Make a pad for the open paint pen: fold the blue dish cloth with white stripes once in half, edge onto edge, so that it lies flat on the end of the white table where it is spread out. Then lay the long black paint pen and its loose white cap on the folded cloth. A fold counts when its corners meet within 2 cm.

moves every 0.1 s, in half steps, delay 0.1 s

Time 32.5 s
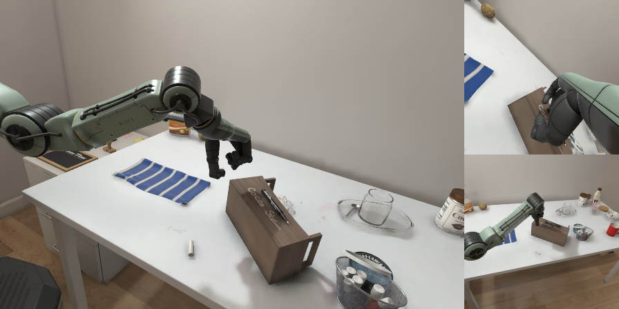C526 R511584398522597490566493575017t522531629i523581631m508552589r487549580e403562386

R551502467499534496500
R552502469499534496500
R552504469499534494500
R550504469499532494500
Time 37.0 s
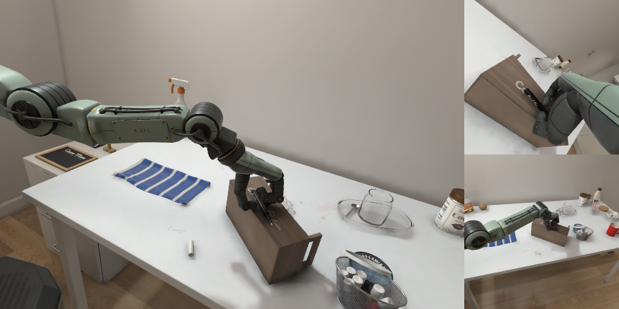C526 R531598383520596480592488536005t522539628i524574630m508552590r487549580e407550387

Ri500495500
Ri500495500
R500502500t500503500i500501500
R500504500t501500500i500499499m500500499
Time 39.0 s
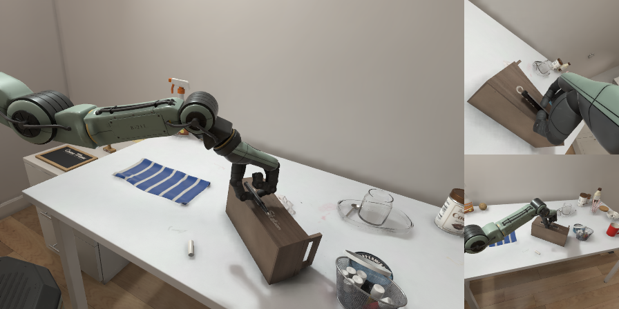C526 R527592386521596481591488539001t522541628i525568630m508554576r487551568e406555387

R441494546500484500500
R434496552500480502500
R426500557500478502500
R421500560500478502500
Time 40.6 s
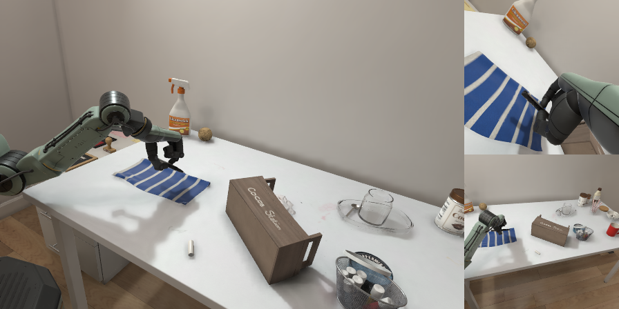C526 R461608438529596496552488584001t522541628i525568630m508554576r487551568e365605402

R435544549500484502500
R448548539500490502500
R463550531
R477544518502498502500t500505498i500497499
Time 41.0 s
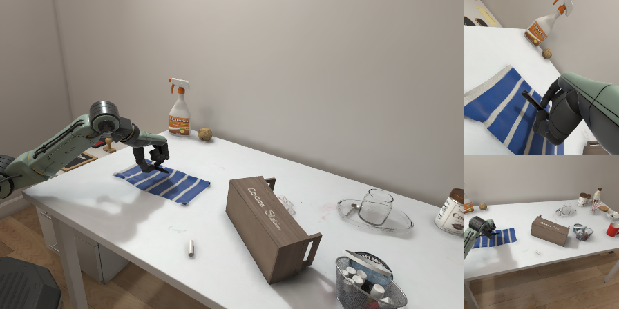C526 R448618448529596499544488589001t522541628i525568630m508554576r487551568e353611404

R488534510
R495524505
R498516502t501503499i500497499m500500501
R498514500t501502500i500498500m500500503r500499502
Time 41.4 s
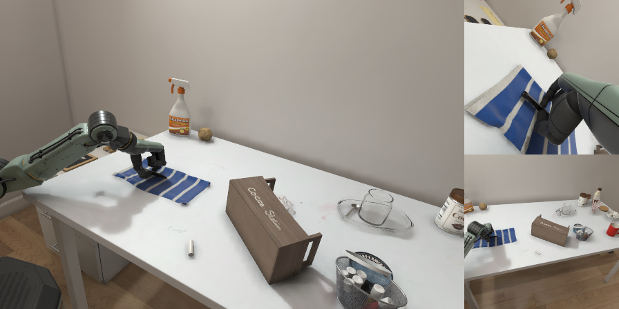C526 R446625451528596500543488589000t522541628i524568630m508554576r487551568e347613404

R498510500t501501500i500499500m500500501r500500501
Rt500500499i500500499m500500499r500500499
Rt500500499i500500499r500501499
Rt500499500i500501500r500500499
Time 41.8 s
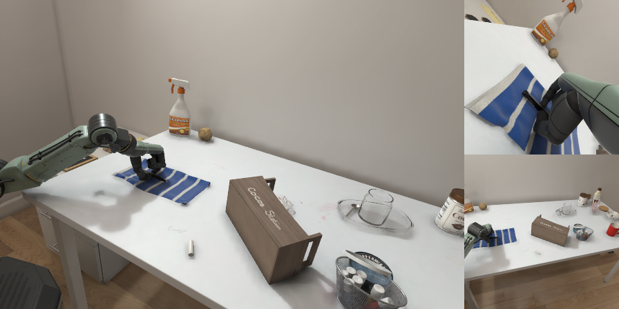C526 R445626451528596500543488589002t522541628i524569631m508554577r487551568e346614404

Rt500499500i500501500
Rt500498500i500502500
Rt500494501i499506500r500500501
Rt500492501i499509500m500499506r500498506
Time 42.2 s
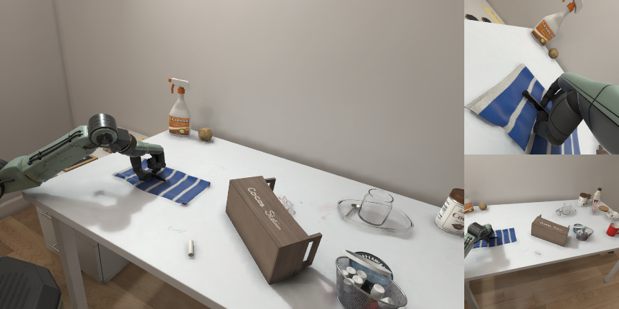C526 R445626451528596500543488589004t522539628i524571630m508554576r487551568e346614404

Rt500495500m500498509r500499506
Rt501497500m500498509r500499507
Rm500500507r500499506
Rr500499505
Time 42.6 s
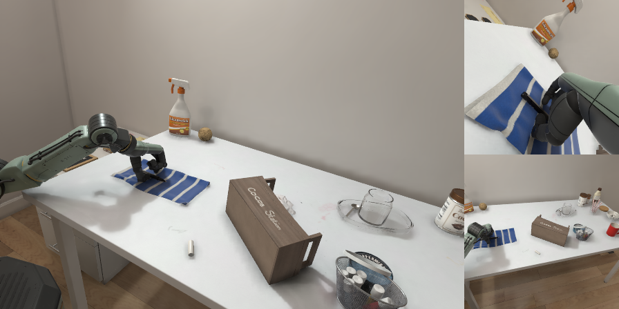C526 R445626451528596500543488589013t522533628i523579630m508551586r487550575e346614404

Rm500501503r500499503
R500498500
R500496500t500500501
R500496500
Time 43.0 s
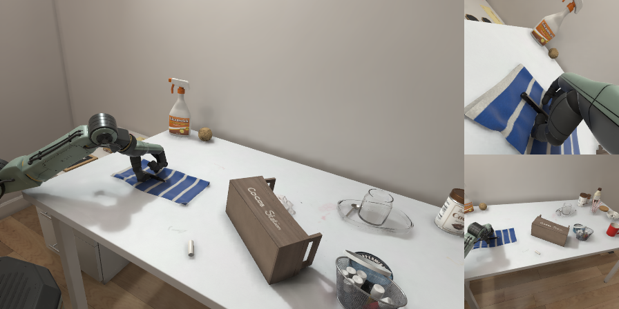C526 R445626451528596500543488589014t522533628i523579631m508552589r487548579e346614404

R500496500
hold
hold
hold
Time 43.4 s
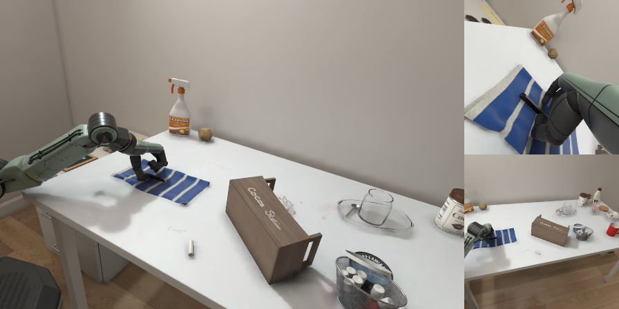C526 R445625451528596500543488589014t522533629i523579631m508552589r487548579e347614404

R500482498500502500500t500499500i500502500
R503462493500504500500
R513454480500508502500
R522456460501514506500
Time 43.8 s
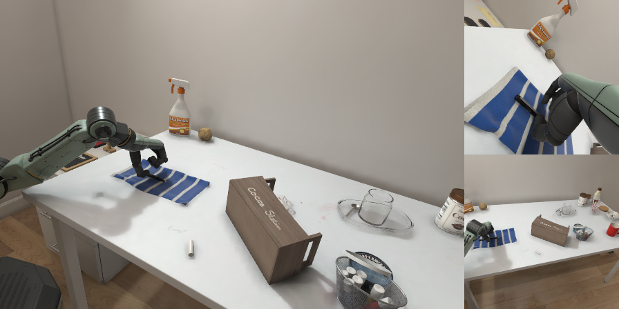C526 R446620449528596499545487588016t522532629i523581631m508552589r487548579e348613404

R532466438503522508500
R540478422503526508500
R545486415504528510500
R544490413504528510500
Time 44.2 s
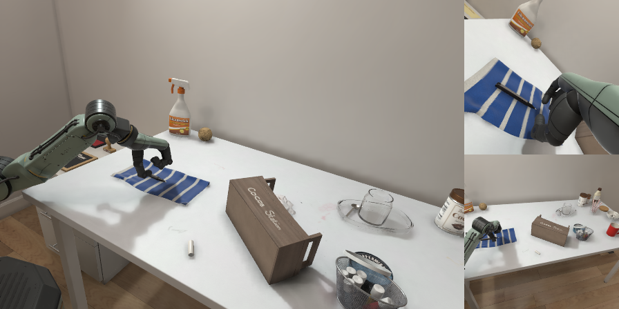C526 R453614435523597497560488579016t522532629i523581631m508552589r487548579e355610402

R546492411503528508500
R546492411503528508500
R546492411503528508500
R544492412503526506500
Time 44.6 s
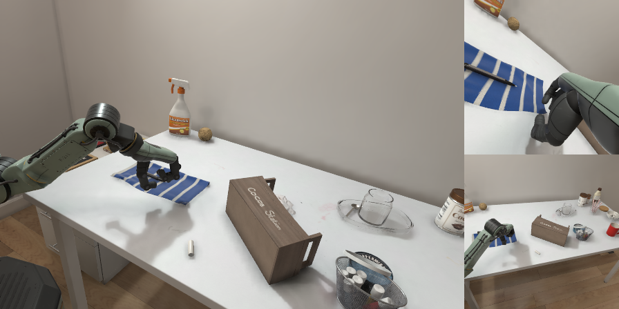C526 R463612415515599497576490564016t522532629i523581631m508552589r487548579e362607395

R544492412503526506500
R544494413503528508500
R546498411501528508500
R546504413501526506500
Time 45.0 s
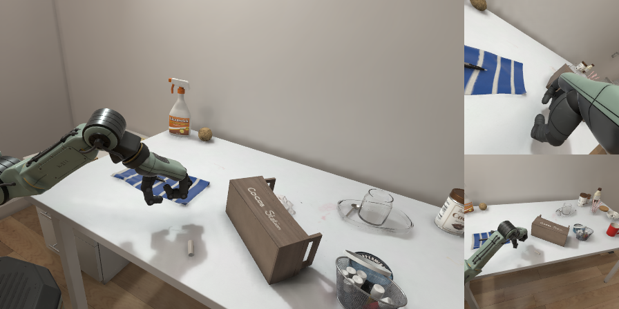C526 R472611395508600498588494546016t522532629i523581631m508552589r487548579e370601388

R541508420503526506500
R536512425503524506500
R532514436501520504500
R528512449501516504500
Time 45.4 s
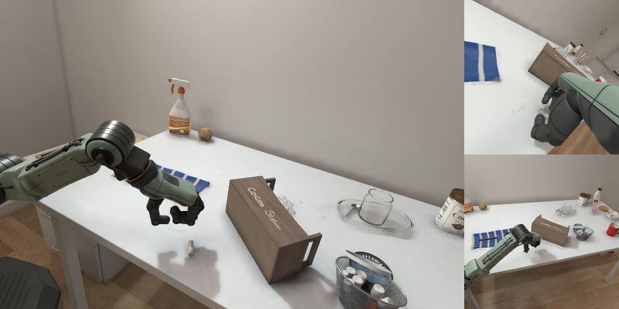C526 R481613377502600500596498529016t522532629i523581631m508552590r487548579e376595381

R522510460500514502500
R515508469500510502500
R509506482500506500500
hold
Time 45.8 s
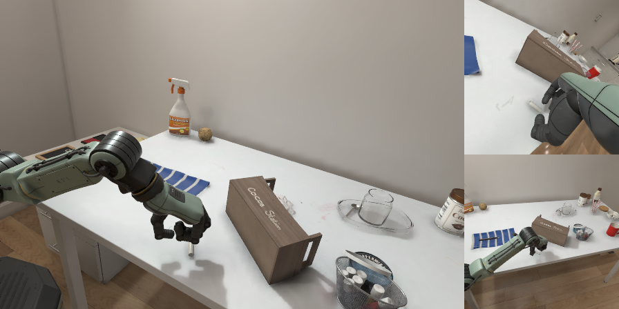C526 R485615369499600501598501520016t522532629i523581631m508552589r487548579e380591378

hold
hold
R515514508
R528530511
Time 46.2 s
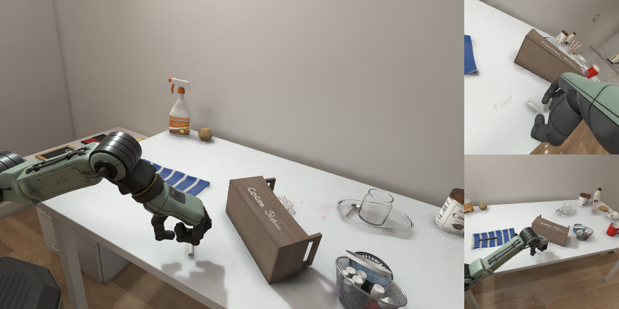C526 R486615369500600500598500519016t522532629i523581631m508552589r487548579e380591378

R528540511
R520540509
R511532504
R502522502
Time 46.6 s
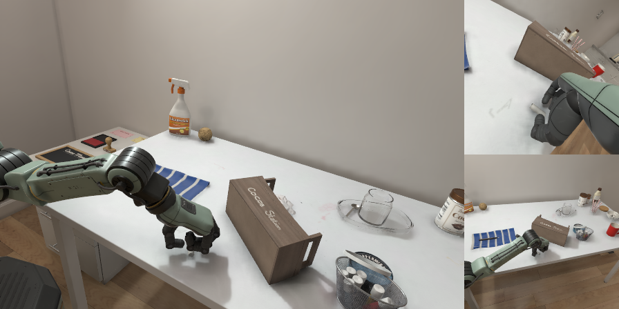C526 R491624371499600500598501519016t522532629i523581631m508552590r487548579e382590379

R500516500
R500512500
hold
hold
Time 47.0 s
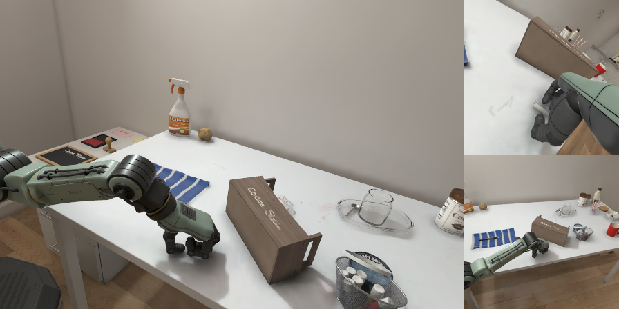C526 R491627371500600500598500519016t522532629i523581631m508552590r487548579e381590379

hold
Rt500502500i500498500
Rt500505500i500495500
hold
Ri501495500
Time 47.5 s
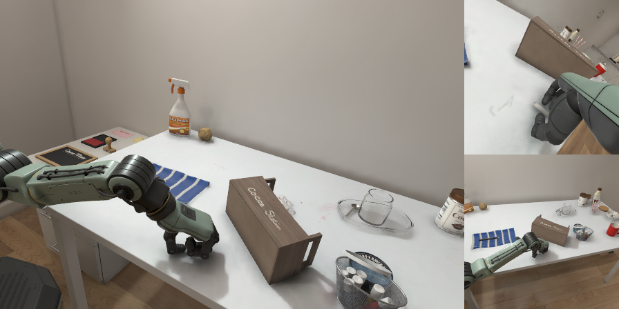C526 R491627371500600500598500519011t522535629i523578631m508552589r487548579e381591379

Ri501495500
Rt500501499i501495500
Rt500502499i500495500
Rt500503500i500495500
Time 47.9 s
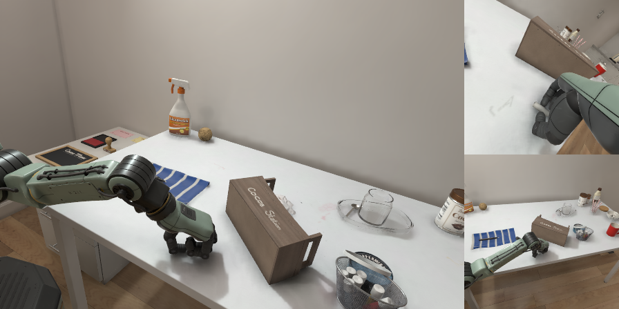C526 R491627371500600500598500519006t522538629i524572631m508552590r487548579e381591379

Rt500503500i500495500
Rt500499500i500499500
R500502500t500501499i500498498m500500499
R500504500t501503498i501496497m500500496r500500497
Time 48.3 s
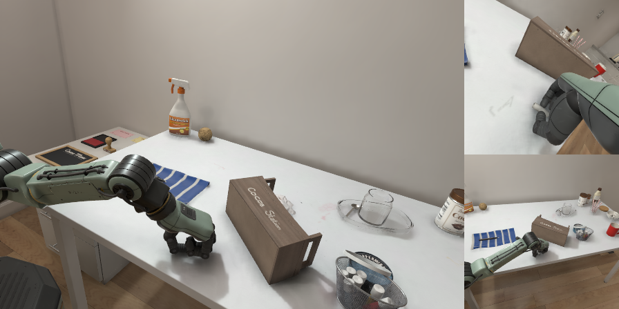C526 R491627371500600500598500519003t522539629i524569631m508552589r487548579e381591379

Rt501504498r500500496
R498504500t500506498i501494498m500500496
Rm500500496r500500497
R500506500m500500496r500500497
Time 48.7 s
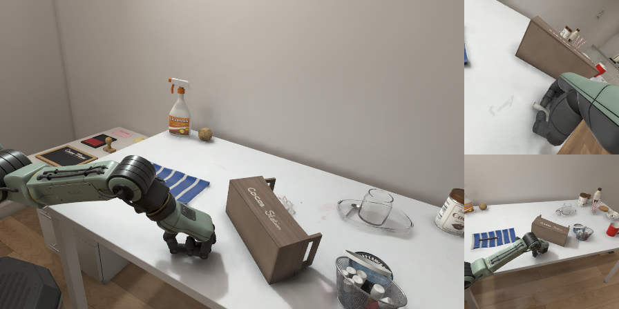C526 R491627371500600500598500519002t522540628i524568631m508553585r487548575e381591379

R500506500i501494497m500500496r500500497
Rm500500496r500501497
Rm500500496r500501497
hold
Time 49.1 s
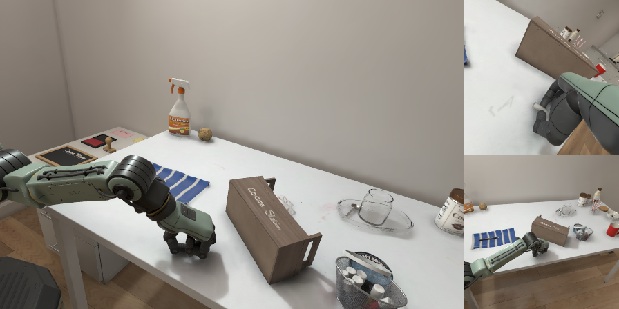C526 R491627371500600500598500519001t522540628i524568631m508553579r487549571e381591379

Rm500501497r500501497
hold
hold
R498496502t501504499r500502499
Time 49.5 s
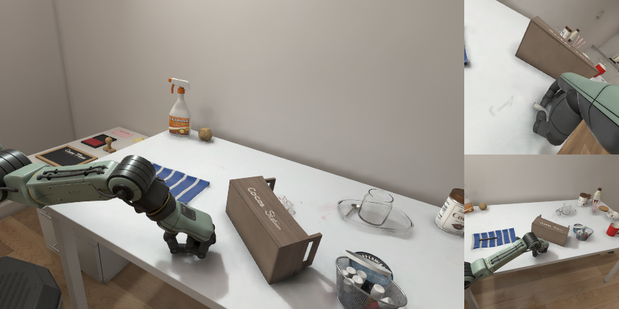C526 R491627371500600500598500519002t522540628i524568631m508554576r487550568e381591379

R498484502
R499472506500498500500
R498464511500494500500
R492460526500490500500
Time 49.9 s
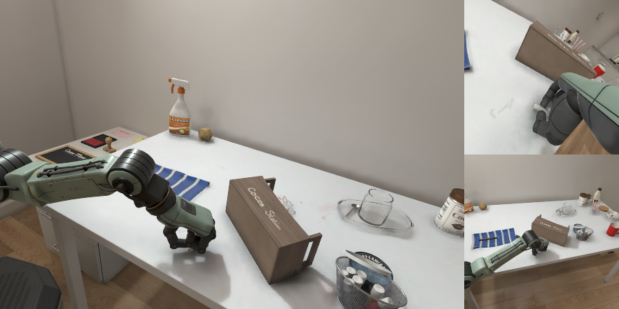C526 R491623372500600500598500521002t523540628i524568631m508554576r487552567e381590379

R489460540500486500500t500505499i501493497
R485470553500478500500
R482480564500470502500
R479486570500466502500
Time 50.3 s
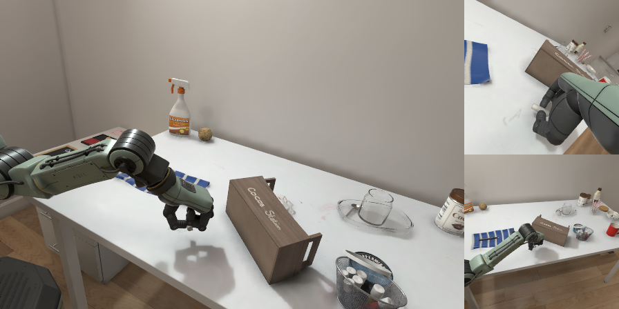C526 R488616382501600500594500534001t523541628i524568632m508554576r487552567e382590381

R478486575500464500500
R476490577500464502500
R477494579500466502500
R475498583502466500500
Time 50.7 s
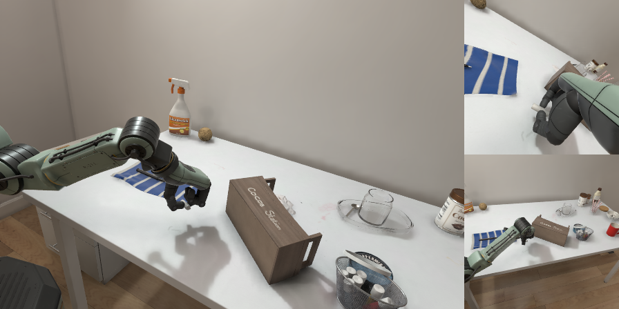C526 R483613398500600499582500558001t523541628i524568632m508554576r487552567e383590386

R474500587502464502500
R472502588502464502500
R474506587500466502500
R475508583500466500500
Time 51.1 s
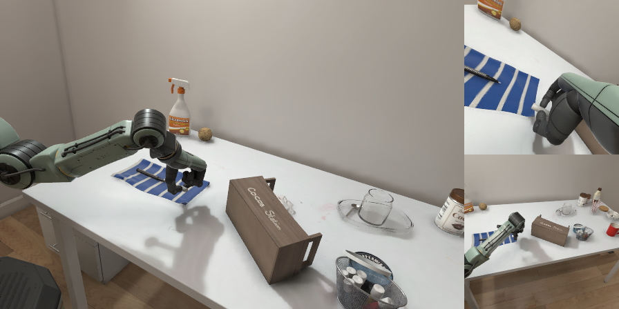C526 R478614418500600500563500578001t523541628i524568632m508554576r487552567e383590392

R477510579502466500500
R481522566502476502500i501493495
R484532551500486502500
R489538532500494500500
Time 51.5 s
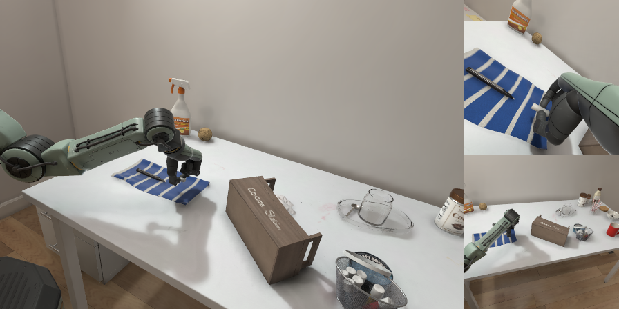C526 R473618434500600500545501589001t523541628i524568631m508554576r487552567e384590399

R494538515502498500500
R497528507
R498518502
R498514502
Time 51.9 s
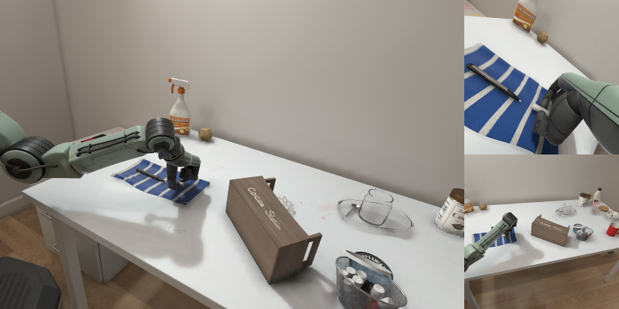C526 R472624437500600500543500590001t523541628i524568631m508554576r487552567e381592401

R500512502t500503499i501494496
Rt500501500i500498499
R500502500t500499500i500501500
hold
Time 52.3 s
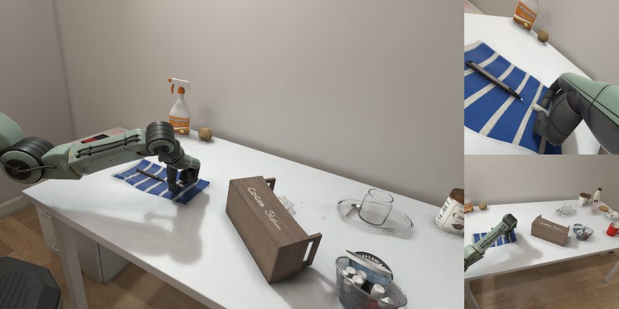C526 R472626438500600500543500590002t522540628i524568631m508554576r487552567e381592401

Rt500499500i500501500
Rt500499500i500501500
Rt500497500i499503500
Rt500493501i499508499m500499504r500498503
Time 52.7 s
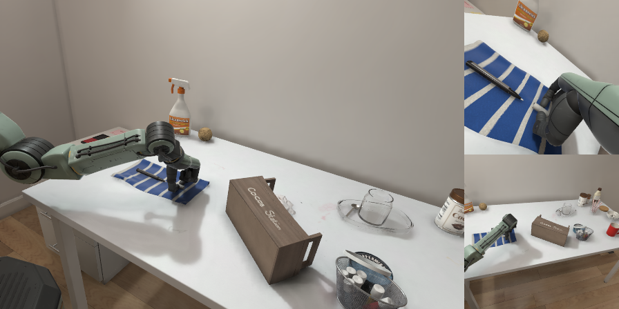C526 R472627438500600500543500590004t522539628i524570632m508554576r487552567e381593401

Rt500493500i499509499m500498508r500497507
Rt500496500m500498509r500497508
Rt501500500m499500508r500499507
Rt500501500m499501506r500500505
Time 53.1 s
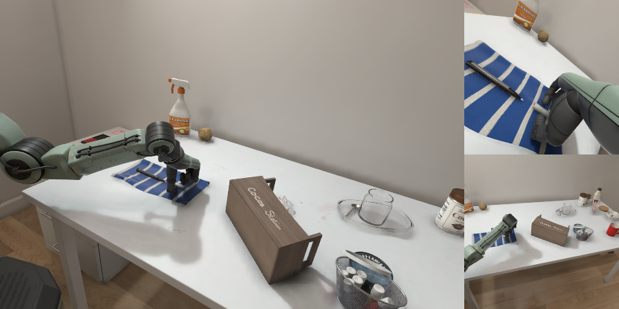C526 R472627438500600500543500590014t522532628i523579631m508551584r487549575e381593401

Rt500501500
R500498500r500500502
hold
R500496500
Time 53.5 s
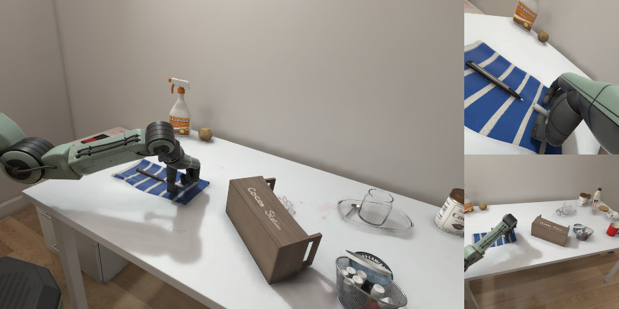C526 R472626438500600500543500590014t522533629i523579631m508552589r487549579e381593401

R500496500
R500496500
hold
hold
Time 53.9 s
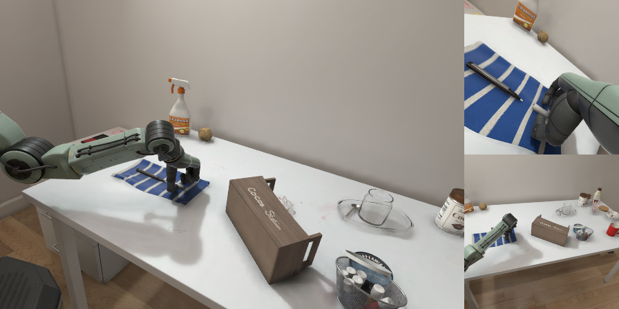C526 R472626438500600500543500590014t522533629i523579631m508552589r487549579e381592401

hold
R500482500t500498500i500502500
R499462496
R496444488t500495500i500505500
R492434477502500500500t500492502i499507500
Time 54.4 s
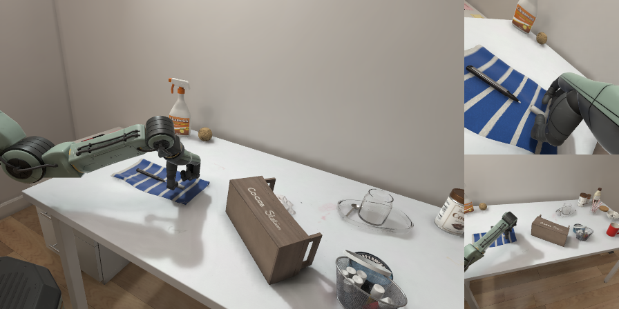C526 R472622437500600500543500590016t522532628i523581631m508552589r487549579e382592401

R485430456506500497500t499490503i498509502
R477432437508500497500t497490508i498508506
R474438431508500499500t496490512i497510513
R475444433508500499500t498490515i499507516
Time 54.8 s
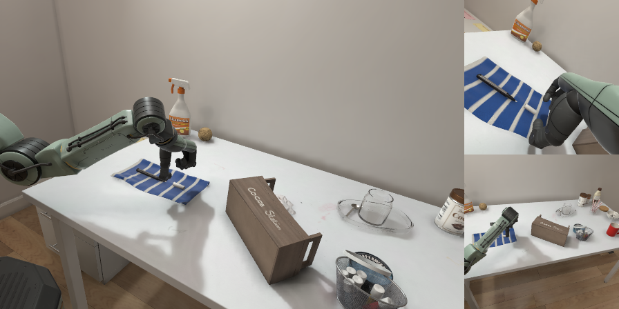C526 R468607428503600504543496590032t521521633i521591634m508552589r487549579e382591396

R478452441508500499500t501490511i499510511
R481458448506500499500t503492506
R487466460504498499500t502495502i500507501
R491476469504498499500
